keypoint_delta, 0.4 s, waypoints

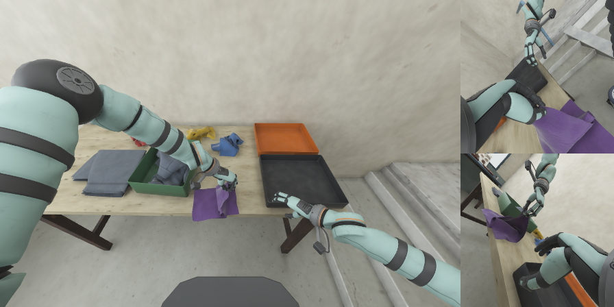R 186 534 262, -31 89 33, -61 -45 65, 55, tips 13 6 104, 18 73 105, 3 74 105. L -10 503 322, 1 100 0, -100 1 -8, 0, tips 14 -35 103, 18 -46 105, 3 -45 104. Base. Head 0 40. Camera 1428, 0 70 71, 100 0 0

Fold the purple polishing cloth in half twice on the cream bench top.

R450530482481492527496482519t500500501i500499500m500498500 L478503520500499497499499503t500493497i500506498m500502499 B500500500
